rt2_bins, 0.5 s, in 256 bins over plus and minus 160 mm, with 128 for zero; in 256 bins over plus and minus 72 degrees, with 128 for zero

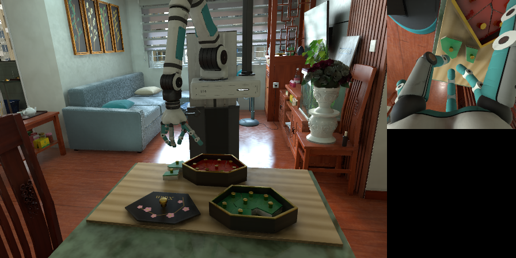R 357 -175 132, 0 0 -100, 71 -71 0, 21, tips 0 -19 147, 113 -36 129, 11 15 146, -11 15 147, -113 -37 129. Base. Camera 1360 -49 514, -95 -5 -31, -3 100 -5

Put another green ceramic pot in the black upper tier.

0 127 129 104 128 128 127 219 128 128 128 128 128 128 128 128 128 128 128 128 128 128 128 128 128 128
